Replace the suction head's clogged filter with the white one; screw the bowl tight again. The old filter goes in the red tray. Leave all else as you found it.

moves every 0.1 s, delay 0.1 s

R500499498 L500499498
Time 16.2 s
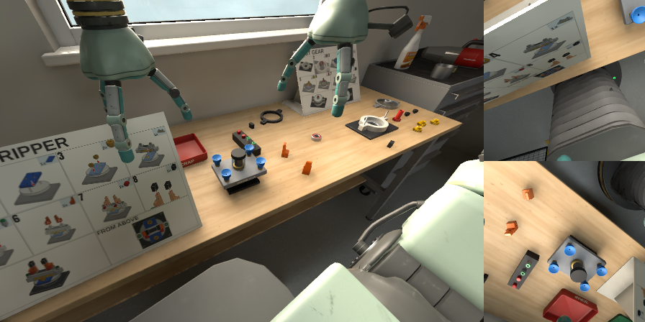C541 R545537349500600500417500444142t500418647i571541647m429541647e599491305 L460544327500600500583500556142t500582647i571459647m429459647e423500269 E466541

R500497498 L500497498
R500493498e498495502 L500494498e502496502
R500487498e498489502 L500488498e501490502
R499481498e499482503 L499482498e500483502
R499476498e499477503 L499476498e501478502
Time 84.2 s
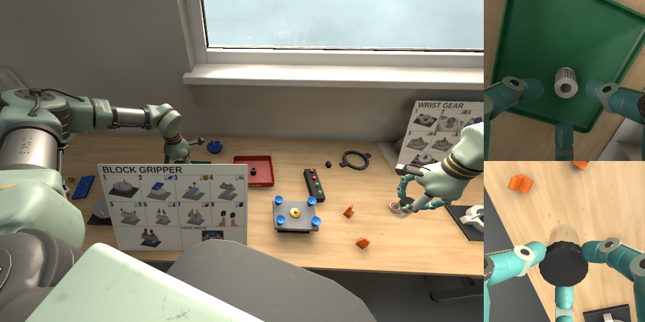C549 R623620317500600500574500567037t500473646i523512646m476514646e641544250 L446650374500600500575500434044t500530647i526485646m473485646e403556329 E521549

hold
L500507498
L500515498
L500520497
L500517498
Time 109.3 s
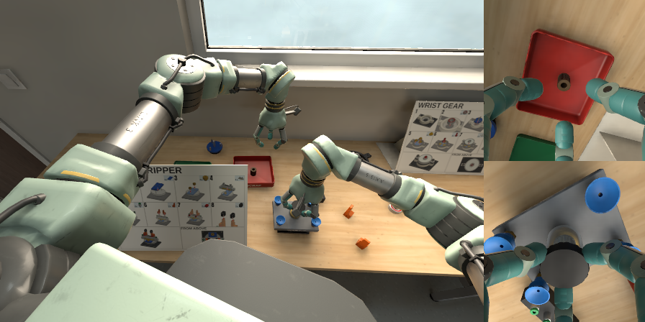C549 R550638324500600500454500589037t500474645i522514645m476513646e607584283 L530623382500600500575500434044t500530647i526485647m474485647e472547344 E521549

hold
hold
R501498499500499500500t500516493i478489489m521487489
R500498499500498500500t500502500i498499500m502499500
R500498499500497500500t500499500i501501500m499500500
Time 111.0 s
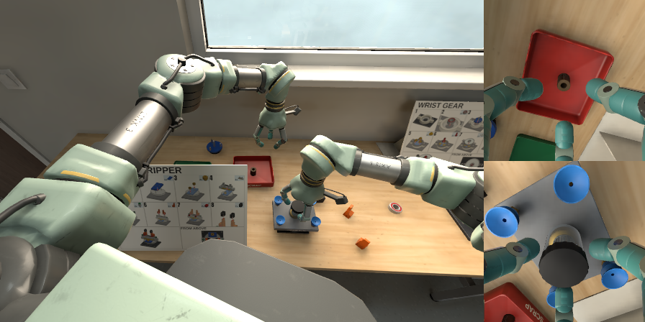C549 R550638324500600500419500441051t500466646i529517646m470517647e609569288 L530623382500600500575500434044t500530647i526485647m474485647e472547344 E521549

R500498499500434500500
R500499499500434500500
R500499499500434500500
R500499499500435500500
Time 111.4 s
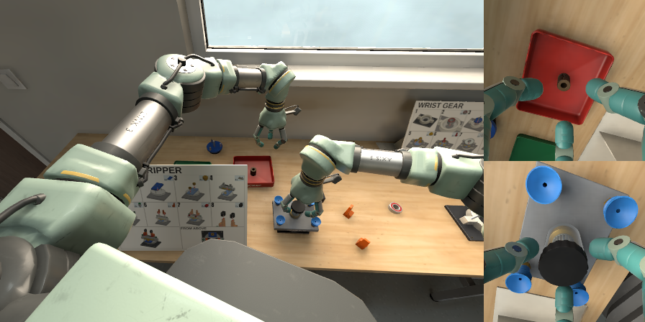C549 R550638324500600500486500401052t500466647i529517646m470517647e608561290 L530623382500600500575500434044t500530647i526485647m474485647e472547344 E521549

R500498498500435501500
R500498498500435501500
R500498499500434501500
R499499499500434500500
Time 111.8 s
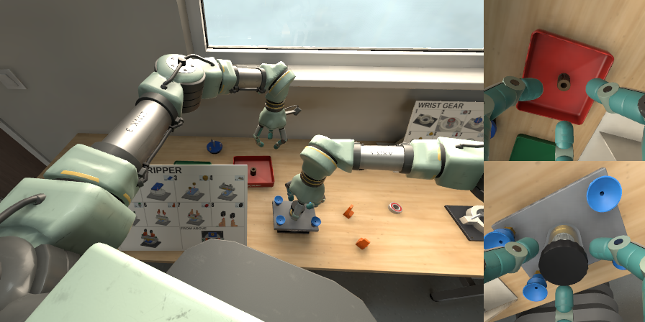C549 R550638324500600500561500420052t500466647i529517646m470517647e607555291 L530623382500600500575500434044t500530647i526485647m474485647e472547344 E521549

R499499499501434500500
R499499499501434500500
R500499498500434500500
R500498499500434500500
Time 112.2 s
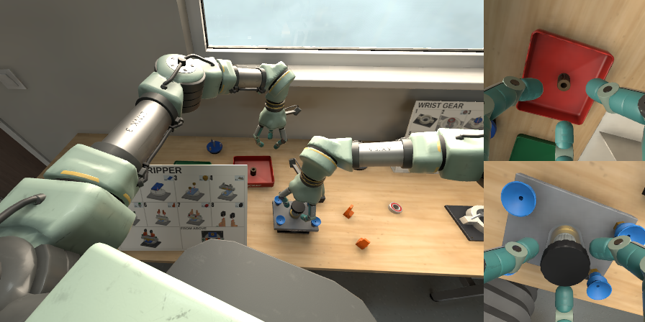C549 R550638324500600500599500488052t500466647i529517646m470517647e605549292 L530623382500600500575500434044t500530647i526485647m474485647e472547344 E521549

R500498499500435500500
R500498499500435500500
R500499498500435500500
R500499498500434500500
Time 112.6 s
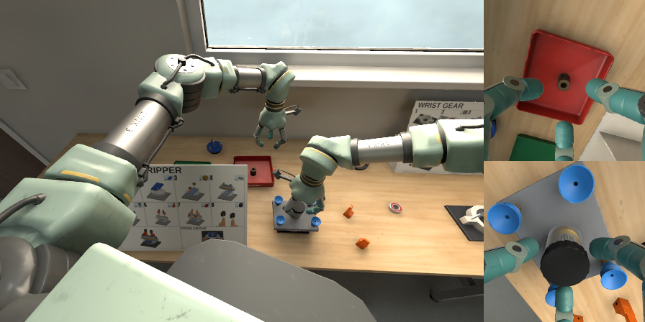C549 R550638324500600500578500562052t500466647i529517646m470517647e603544293 L530623382500600500575500434044t500530647i526485647m474485647e472547344 E521549

R500499498500434500500
R499498499500434500500
R500499499500434500500
R500499499500434500500
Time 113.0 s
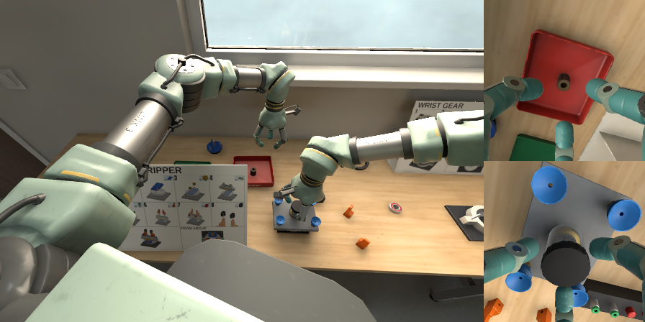C549 R550638324500600500510500600052t500466647i529517646m470517647e601540294 L530623382500600500575500434044t500530647i526485647m474485647e472547344 E521549

R500499499500438500500
R500498499500457500500
R500499498500478500500
hold
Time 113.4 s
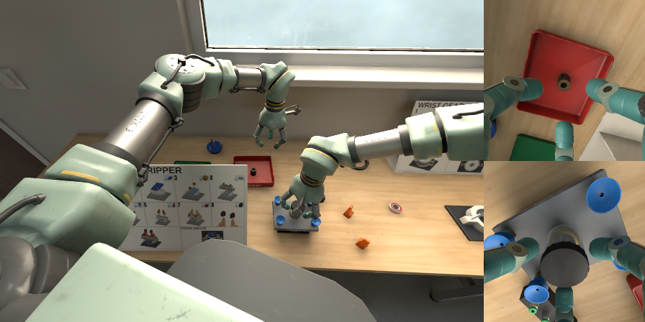C549 R550638324500600500447500585052t500466647i529517646m470517647e598537295 L530623382500600500575500434044t500530647i526485647m474485647e472547344 E521549

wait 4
R500499499
hold
hold
Rt500505500i497498501m505497500
R500499499500501500500
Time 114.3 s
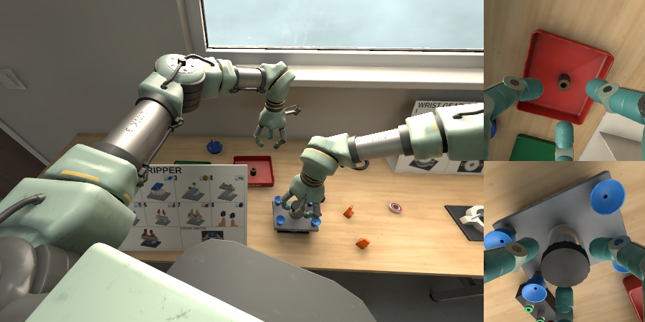C549 R550638324500600500445500583052t500466647i529517646m470517647e598537295 L530623382500600500575500434044t500530647i526485647m474485647e472547344 E521549

Rt500505500i496498500m505497500
Rt500505500i495497500m505497500
R499498499500502500500t500505500i495497500m505497500
R499498499500507500500t500501500i499499500m502499499
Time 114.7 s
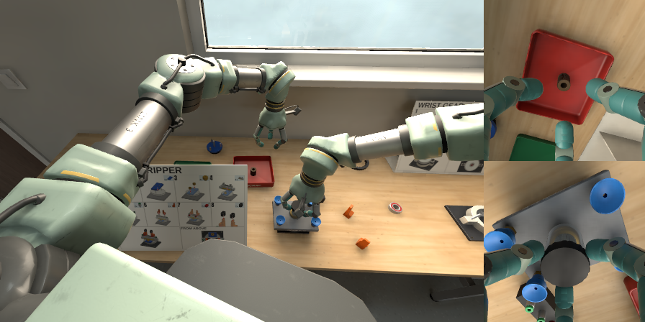C549 R550638324500600500445500584042t500472647i526515647m475514647e598537295 L530623382500600500575500434044t500530647i526485647m474485647e472547344 E521549

R500499499500526500500t500512495i485491493m516491492
R500499498500546500500t500524488i471484482m530483481
R500499498500561500500t500532482i462479473m538478472
R499498498500566500500m536478474
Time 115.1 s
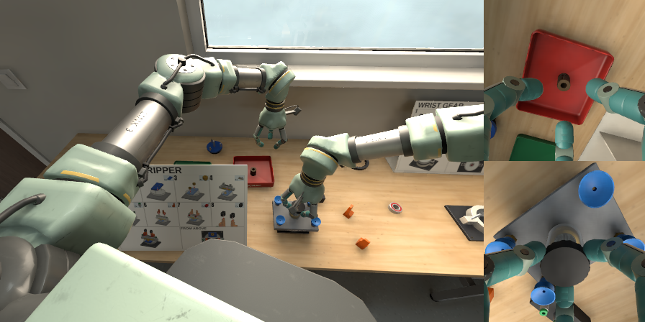C549 R550638324500600500468500595038t500473646i524513646m477513646e599538295 L530623382500600500575500434044t500530647i526485647m474485647e472547344 E521549

R499498499500567500500t500530484i463480474
R499498499500568500500t500529484
R500498499500568500500
R500498499500568499500
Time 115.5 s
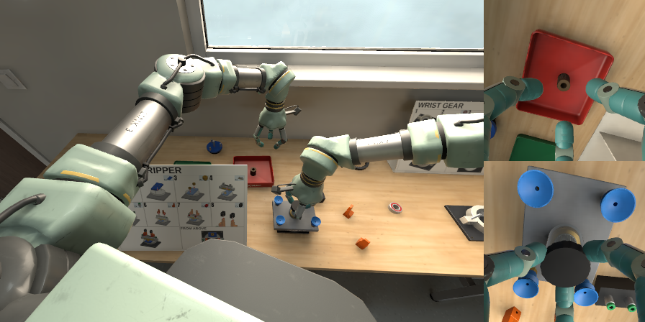C549 R550638324500600500537500593037t500474646i524513646m478513646e601542294 L530623382500600500575500434044t500530647i526485647m474485647e472547344 E521549

R500498499500568499500
R500498499500568499500
R500498499500568500500
R500498499500567500500
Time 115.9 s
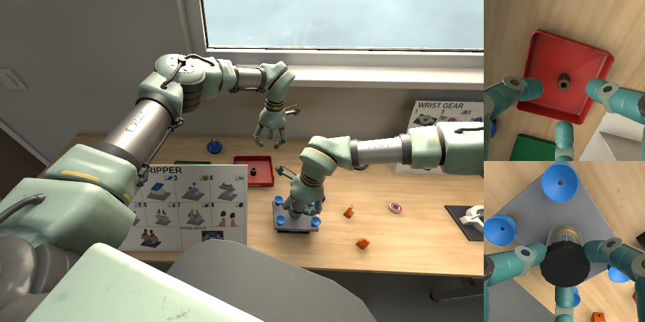C549 R550638324500600500596500527037t500474646i524513646m477513646e604546293 L530622382500600500575500434044t500530647i526485647m474485647e472547344 E521549

R501498499500567500500
R501498499500567500500
R501498499500568500500e507521495
R501498499500568499500
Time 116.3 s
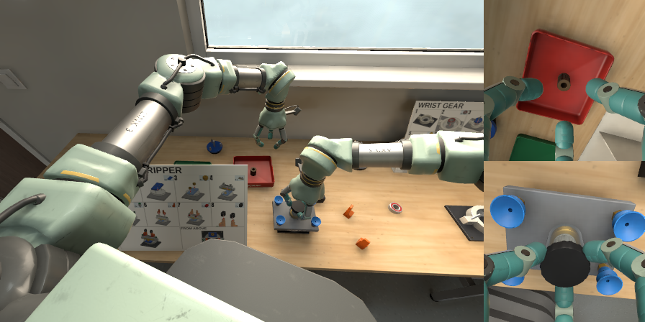C549 R550638324500600500586500448037t500474646i523513646m477513646e606552292 L530623382500600500575500434044t500530647i526485647m474485647e472547344 E521549

R501498498500568499500
R501498498500568499500
R501498498500568500500
R501498498500567500500
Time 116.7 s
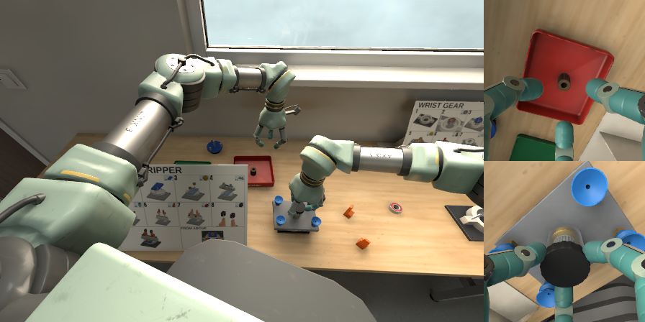C549 R550638324500600500520500402037t500474646i523513646m477513646e608558290 L530622382500600500575500434044t500530647i526485647m474485647e472547344 E521549

R501498498500567500500
R500498498500567500500
R500498498500568500500
R500498498500568500500
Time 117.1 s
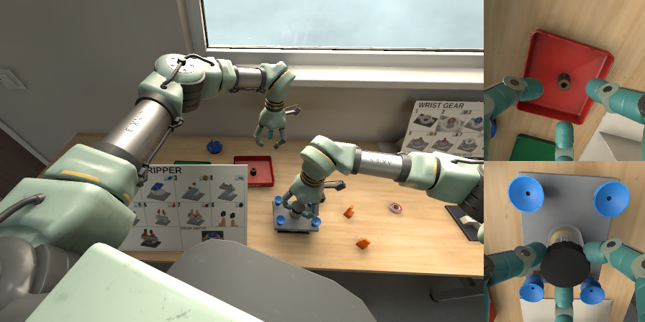C549 R550638324500600500451500413037t500474646i523514646m477513646e609565288 L530622382500600500575500434044t500530647i526485647m474485647e472547343 E521549

R500498498500568500500
R500498498500567500500
R500498498500567500500
R500498498500565500500
